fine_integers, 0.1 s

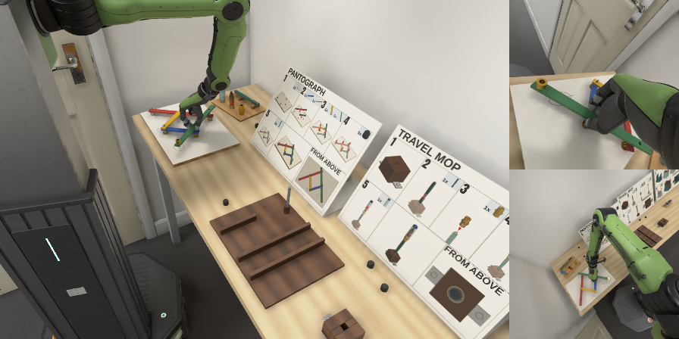R 271 -388 66, 0 0 -100, 55 83 0, 13, tips 15 32 124, 23 59 126, 7 59 125, -10 43 56. Base. Camera -827 -369 755, 75 -17 -64, -21 -98 0
27085,-38777,6621,-9082,-30051,-61,1253,1480,3156,12422,2331,5875,12563,670,5943,12518,-1000,4322,5593,0,0,0

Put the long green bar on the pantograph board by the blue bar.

27053,-38788,5964,-9087,-30051,-63,42,1786,5157,11718,2149,4716,12148,518,4989,12071,-1000,4330,5596,-1,0,-1
